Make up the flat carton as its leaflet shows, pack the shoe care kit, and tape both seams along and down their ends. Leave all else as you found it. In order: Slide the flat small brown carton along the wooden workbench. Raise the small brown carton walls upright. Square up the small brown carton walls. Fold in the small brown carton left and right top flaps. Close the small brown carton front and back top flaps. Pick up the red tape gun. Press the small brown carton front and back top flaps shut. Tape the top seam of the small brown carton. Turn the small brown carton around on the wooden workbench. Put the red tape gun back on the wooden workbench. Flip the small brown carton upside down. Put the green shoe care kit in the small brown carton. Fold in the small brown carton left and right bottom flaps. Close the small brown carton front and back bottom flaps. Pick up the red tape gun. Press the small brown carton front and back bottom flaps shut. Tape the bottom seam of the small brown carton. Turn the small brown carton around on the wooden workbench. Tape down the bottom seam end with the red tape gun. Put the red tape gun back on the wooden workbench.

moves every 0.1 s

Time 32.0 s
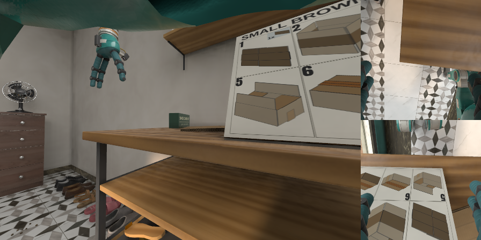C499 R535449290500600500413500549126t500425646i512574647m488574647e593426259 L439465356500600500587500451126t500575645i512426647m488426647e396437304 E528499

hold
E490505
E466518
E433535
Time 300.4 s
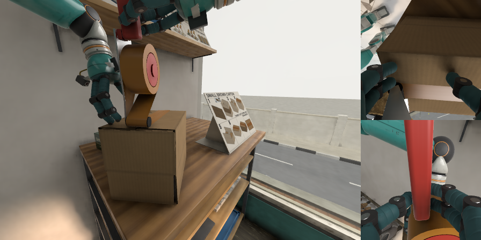C514 R478470317405521524520480596015t500484645i512516646m488516646e606464285 L463517330533594490517505598068t500543646i512460647m488458647e416450268 E488514

Re497532505 Li500498500
Re495532504
Re493533504 Li500497499
Re491535503
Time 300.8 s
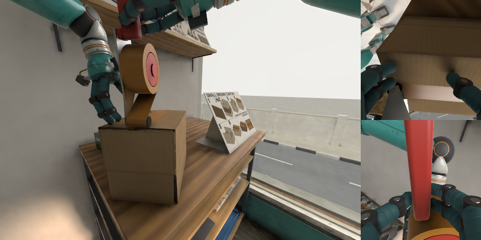C514 R478470317405521524520480596015t500484645i512516646m488516646e604478288 L463517330533594490517505598068t500544645i512459646m488458647e416450268 E488514

Re488536503 Li500497500
Re486536502
Re488528501 Li500499500
hold
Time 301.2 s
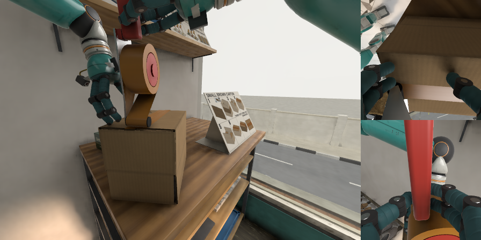C514 R478470317405521524520480596015t500484645i512516646m488516646e599492289 L463517330533594490517505598070t500544645i512457646m488458647e416450268 E488514

L500501500
R500501500
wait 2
L499501500
R499501501 B499501498
R499501502501499500500 L498501501500499500500 B498502496
R498501502 L497501502 B497503494
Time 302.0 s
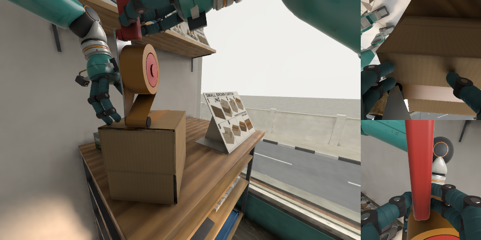C514 R478470317405521524520480596015t500484645i512516646m488516646e598493289 L463517330533594490517505599070t500544645i512457646m488458647e416451268 E488514

R497501503500499500500 L496501502500498500500i500501500 B497504493
R496501504500498500500 L496501502500498500500 B496505492
R496501505500498500500 L495501503500498500500 B495506490
R496500505500497500500 L494500503500498500500 B494507488
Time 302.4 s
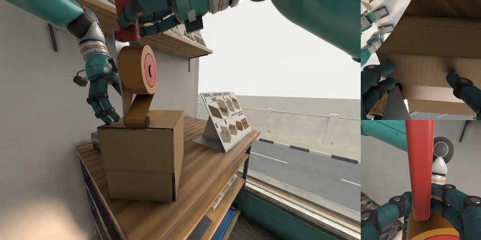C514 R477470319405521522517480596015t500484645i512516646m488516646e596493289 L461517332533594491514505599070t500544645i512457646m488458647e415451268 E488514

R495500505501497500500 L493500503500497500500 B494508487
R494501506501497500500 L493501504500497500500 B493509485
R493501506500497500500 L492501505500497500500 B492509484
R493500507500497500500 L492500505500496500500 B492510483
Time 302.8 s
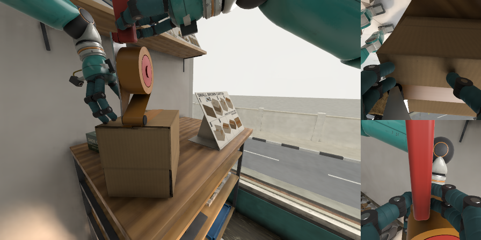C514 R474470321404521517513480597015t500484645i512516646m488516646e593493291 L458517333534594492510505599069t500544645i512457646m488458647e415452268 E488514

R493500507501497500500 L492500504500496500500 B491511482
R492501508501496500500 L490501505501496500500 B491511481
R492500507500496500500 L489500505501496500500 B490512480
R492500507500496500500 L490501505500496500500 B490512479
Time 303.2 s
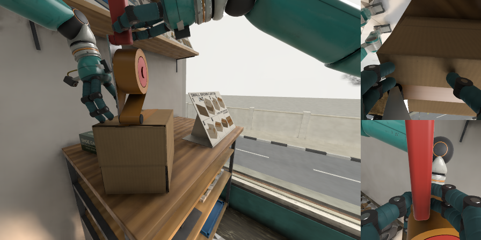C514 R471470325403521511507480598015t500484645i512516646m488516646e588494293 L454517336534594495503504600069t500544645i512457646m488458647e414452267 E488514

R491500508501496500500 L490501504500496500500 B490512478
R490501508501496500500 L489501505500496500500i500499501 B490513478
R491501508500496500500 L489501505500496500500 B489513478
R490500508500496500500 L489501504500495500500 B489513478
